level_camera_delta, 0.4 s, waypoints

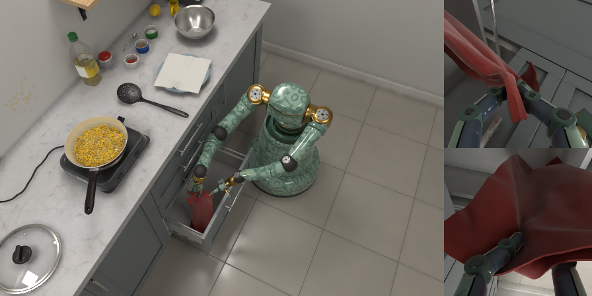R -191 1669 787, -22 93 -29, 95 14 -27, 0, tips 0 0 96, 0 8 99. L -113 1660 786, -84 41 -37, -23 -86 -45, 0, tips 0 2 96, 0 -6 97. Camera 2193, -3 84 54, 100 3 0

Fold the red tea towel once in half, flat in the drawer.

R523539554515515487500t500519486i500467475 L522537542515500491501t500483489i500525484
